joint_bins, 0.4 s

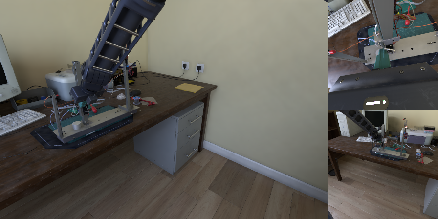R joints -52 53 -10 76 36 8 150, 851 666 157, 49 50 -71, 71 -70 0, 0. Camera 158 390 442, 90 -10 -42, -10 -100 2

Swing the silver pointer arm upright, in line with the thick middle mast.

130 128 129 128 128 128 127 0
